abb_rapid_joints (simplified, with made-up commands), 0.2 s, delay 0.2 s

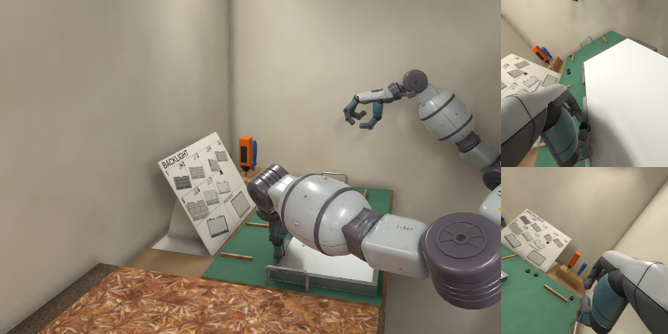R joints 15 36 27 124 47 -78 -2, 586 -482 272, 37 3 -93, 92 8 37, 6, tips 24 39 133, 26 77 136, 9 54 93. L joints 58 38 -54 84 82 -66 -45, 714 133 44, 0 0 -100, -26 97 0, 7, tips 23 -37 132, 27 -75 134, 8 -55 79. Torso joints 554. Base. Camera 444 1195 599, 30 -91 -28, -95 -31 -1
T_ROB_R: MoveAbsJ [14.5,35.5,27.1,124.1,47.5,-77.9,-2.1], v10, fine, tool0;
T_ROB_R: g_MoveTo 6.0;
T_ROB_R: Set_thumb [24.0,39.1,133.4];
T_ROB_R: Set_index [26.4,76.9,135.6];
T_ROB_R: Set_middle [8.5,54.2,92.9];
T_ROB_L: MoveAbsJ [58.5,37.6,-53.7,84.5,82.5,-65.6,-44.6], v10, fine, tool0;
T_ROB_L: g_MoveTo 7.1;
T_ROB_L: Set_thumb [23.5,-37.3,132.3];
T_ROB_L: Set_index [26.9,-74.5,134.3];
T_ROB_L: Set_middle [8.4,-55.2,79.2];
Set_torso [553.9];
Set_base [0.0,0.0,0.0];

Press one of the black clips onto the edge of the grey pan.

T_ROB_R: MoveAbsJ [14.7,35.6,27.1,124.1,47.5,-77.9,-2.1], v10, fine, tool0;
T_ROB_R: Set_index [26.4,76.1,135.4];
T_ROB_R: Set_middle [8.5,54.2,92.6];
T_ROB_L: MoveAbsJ [58.4,37.6,-53.7,84.5,82.4,-65.5,-44.6], v10, fine, tool0;
T_ROB_L: g_MoveTo 8.1;
T_ROB_L: Set_thumb [23.5,-36.5,132.7];
T_ROB_L: Set_index [26.8,-75.5,134.7];
T_ROB_L: Set_middle [8.4,-54.9,79.9];
Set_base [0.0,0.1,0.0];
